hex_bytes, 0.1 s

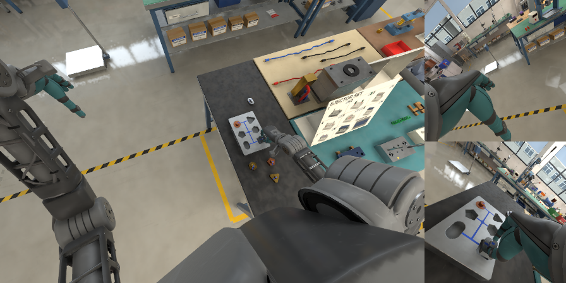R 293 756 270, 3 100 6, -35 -4 93, 8, tips 16 31 124, 16 63 125, 7 45 63, -10 43 56. L -408 357 247, 0 100 0, 59 0 -81, 96, tips 15 12 123, 21 -106 124, 4 -106 125, -13 -107 122. Base. Camera 834, 0 95 31, 100 0 0

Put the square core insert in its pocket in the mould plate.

8077FD8098248417DCFFF800800800800800800800800800800800800800800800800800800000800800800800800800800800800800800800800800800
